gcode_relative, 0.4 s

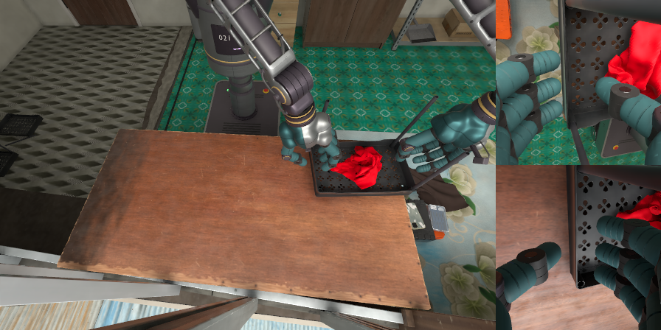R 720 361 94, 1 32 -95, -10 94 32, 44, tips 0 -37 232, 37 35 234, 0 35 234, -37 35 234. L 686 703 88, 2 -26 -97, 10 -96 26, 44, tips 0 37 232, 37 -35 235, 0 -35 234, -37 -35 234. Camera 1143 209 803, -47 -10 -88, -10 99 -5

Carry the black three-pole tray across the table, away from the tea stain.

T1 G91 G1 X2.8 Y4.7 Z-3.4 A0.0 B0.0 C-0.1 S43.9
T2 G91 G1 X2.2 Y2.5 Z-6.8 A0.0 B0.0 C-0.1 S44.3
